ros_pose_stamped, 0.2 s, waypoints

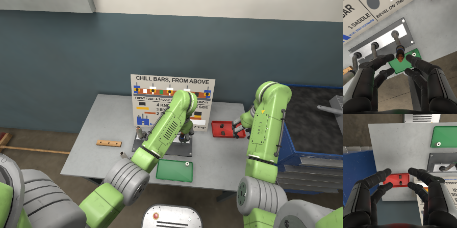R 464 -284 1042, 0 0 -100, -1 100 0, 35, tips 18 -26 146, 18 26 146, -18 26 146, -18 -25 146. L 462 -9 981, 0 0 -100, -48 -88 0, 24, tips 18 20 146, 18 -20 147, -18 -20 147, -18 20 147. Base. Head 5 55. Camera 105 5 1667, 57 5 -82, 9 -100 0
right_pose: {position: {x: 0.4637, y: -0.2836, z: 1.0416}, orientation: {x: -0.004, y: 1.000, z: 0.002, w: 0.000}}
right_gripper: {position: 0.0355}
right_thumb: {thumb_x: 0.0183, thumb_y: -0.0255, thumb_z: 0.1460}
right_index: {index_x: 0.0184, index_y: 0.0260, index_z: 0.1462}
right_middle: {middle_x: -0.0184, middle_y: 0.0258, middle_z: 0.1465}
right_ring: {ring_x: -0.0184, ring_y: -0.0251, ring_z: 0.1462}
left_pose: {position: {x: 0.4624, y: -0.0087, z: 0.9815}, orientation: {x: -0.969, y: 0.248, z: -0.002, w: 0.001}}
left_gripper: {position: 0.0238}
left_thumb: {thumb_x: 0.0181, thumb_y: 0.0199, thumb_z: 0.1463}
left_index: {index_x: 0.0184, index_y: -0.0199, index_z: 0.1467}
left_middle: {middle_x: -0.0184, middle_y: -0.0200, middle_z: 0.1467}
left_ring: {ring_x: -0.0184, ring_y: 0.0196, ring_z: 0.1465}
base: {forward: 0.0000, left: 0.0000, turn_left: 0.000}
head: {pan: 0.086, tilt: 0.959}

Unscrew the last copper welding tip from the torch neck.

right_gripper: {position: 0.0356}
right_thumb: {thumb_x: 0.0183, thumb_y: -0.0256, thumb_z: 0.1460}
right_index: {index_x: 0.0184, index_y: 0.0258, index_z: 0.1459}
right_middle: {middle_x: -0.0184, middle_y: 0.0259, middle_z: 0.1464}
right_ring: {ring_x: -0.0184, ring_y: -0.0253, ring_z: 0.1462}
left_pose: {position: {x: 0.4622, y: -0.0083, z: 0.9818}, orientation: {x: -0.968, y: 0.249, z: 0.000, w: 0.001}}
left_gripper: {position: 0.0239}
left_thumb: {thumb_x: 0.0181, thumb_y: 0.0197, thumb_z: 0.1462}
left_index: {index_x: 0.0184, index_y: -0.0198, index_z: 0.1468}
left_middle: {middle_x: -0.0184, middle_y: -0.0196, middle_z: 0.1468}
left_ring: {ring_x: -0.0184, ring_y: 0.0199, ring_z: 0.1466}
base: {forward: 0.0001, left: 0.0000, turn_left: 0.000}
head: {pan: 0.087, tilt: 0.959}
